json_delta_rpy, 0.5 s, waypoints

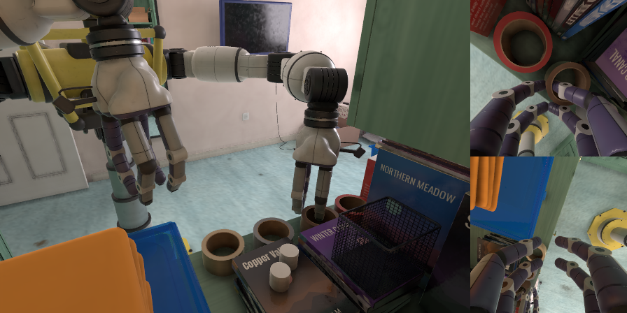R 750 -138 218, 11 3 -99, -99 -4 -11, 30, tips 30 -28 235, 29 27 235, -29 27 235, -29 -27 235. L 879 246 36, 7 -13 -99, 43 -89 14, 5, tips 29 15 234, 29 -16 234, -29 -10 233, -29 9 233. Camera 1203 -301 482, -69 59 -42, 65 76 -2

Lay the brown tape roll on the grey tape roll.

{"right": {"position": {"x": 0.0, "y": 0.1, "z": 0.0}, "thumb": {"thumb_x": 0.0, "thumb_y": 0.1, "thumb_z": 0.0}, "index": {"index_x": 0.0, "index_y": -0.1, "index_z": 0.1}, "middle": {"middle_x": 0.0, "middle_y": -0.1, "middle_z": 0.1}, "ring": {"ring_x": 0.0, "ring_y": -0.4, "ring_z": 0.1}}, "left": {"position": {"x": -6.1, "y": -4.7, "z": 28.1}, "rotation": {"roll": 0.0, "pitch": -0.1, "yaw": 0.0}, "grip": 0.00, "thumb": {"thumb_x": 0.0, "thumb_y": -22.4, "thumb_z": -10.5}, "index": {"index_x": 0.0, "index_y": 31.5, "index_z": -15.6}, "middle": {"middle_x": 0.0, "middle_y": 28.2, "middle_z": -15.2}, "ring": {"ring_x": 0.0, "ring_y": -29.3, "ring_z": -15.2}}}
